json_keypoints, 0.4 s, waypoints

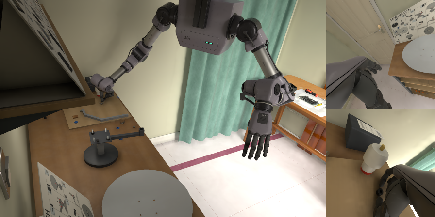R 154 -597 6, 0 0 -100, -97 -24 0, 14, tips 15 26 108, 23 67 109, 5 43 74, -11 40 66, -27 38 59. L 461 420 305, 0 0 -100, -98 -20 0, 96, tips 15 12 123, 26 -105 124, 5 -106 125, -16 -106 122, -40 -102 103. Base. Camera 1271 486 857, -76 -42 -50, -52 85 9
{"right": {"points": [154.3, -597.2, 126.1, 170.4, -592.9, 6.1, 137.7, -601.2, 6.2], "thumb": [15.1, 26.3, 107.8], "index": [22.7, 66.9, 109.1], "middle": [5.0, 43.2, 73.7], "ring": [-11.3, 40.1, 65.8], "little": [-27.1, 37.8, 59.3]}, "left": {"points": [460.7, 419.1, 425.5, 403.7, 408.2, 305.5, 517.4, 431.1, 305.5], "thumb": [15.0, 12.0, 123.1], "index": [25.9, -105.4, 124.4], "middle": [5.0, -106.2, 125.3], "ring": [-16.1, -106.4, 121.7], "little": [-39.7, -102.0, 103.2]}, "base": [0.0, 0.0, 0.000]}

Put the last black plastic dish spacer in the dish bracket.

{"right": {"points": [154.5, -597.0, 125.7, 167.1, -593.5, 5.7, 141.8, -599.9, 5.7], "thumb": [15.1, 31.3, 108.8], "index": [22.0, 59.4, 109.5], "middle": [5.0, 43.3, 73.5], "ring": [-11.4, 40.1, 65.8], "little": [-27.2, 37.7, 59.1]}, "left": {"points": [460.8, 419.2, 425.7, 403.8, 408.3, 305.7, 517.5, 431.3, 305.6]}, "base": [0.0, -0.1, 0.000]}
